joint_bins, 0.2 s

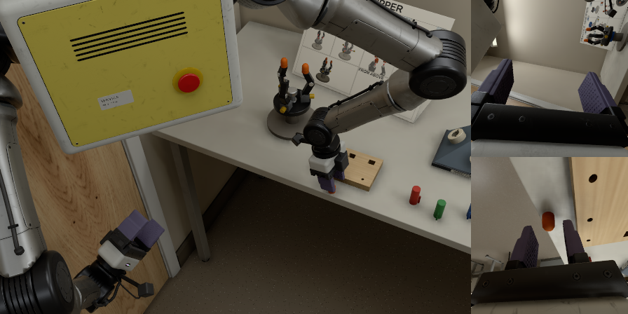R joints -34 55 -35 106 23 -59 9, 59 -399 44, -17 -12 -98, 59 -81 0, 38. L joints -56 1 -4 91 123 -91 105, -28 69 208, 38 -85 37, 37 -23 -90, 94. Torso joints 603. Base. Camera -722 17 1100, 66 -15 -73, -31 -95 -9

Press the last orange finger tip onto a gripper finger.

131 123 126 118 127 133 124 73 128 128 128 128 128 128 128 255 128 128 128 128
